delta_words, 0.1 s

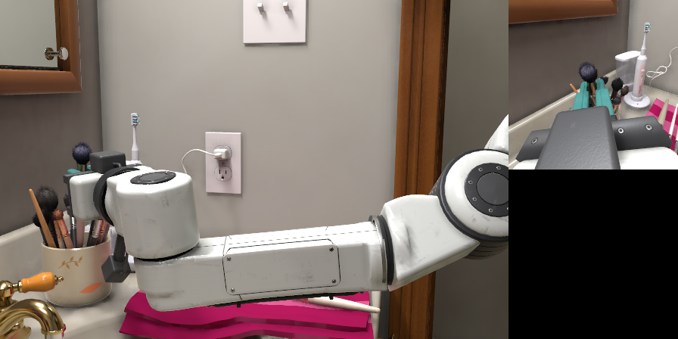R -227 129 733, -58 0 81, 81 -6 58, 13. Camera 322, 0 15 99, 100 0 0

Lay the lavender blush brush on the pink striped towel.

R right 3 up 14 near 4 tipaway 0 close 3
